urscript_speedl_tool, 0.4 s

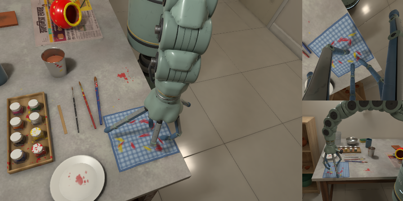R 86 561 291, 0 100 0, 40 0 -92, 40, tips 0 -26 191, 138 -45 165, 15 21 191, -15 21 191, -135 -44 169. Camera 1368, 11 80 59, 99 -13 0

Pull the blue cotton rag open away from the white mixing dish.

speedl(in_tool([0.099, 0.119, 0.020, 0.00, 0.00, 0.04]), a=5)
rq_move(212)
set_thumb([0.000, -0.008, 0.008])
set_index([0.007, -0.004, -0.006])
set_middle([0.001, 0.003, 0.006])
set_ring([-0.002, 0.003, 0.006])
set_little([-0.005, -0.001, -0.002])
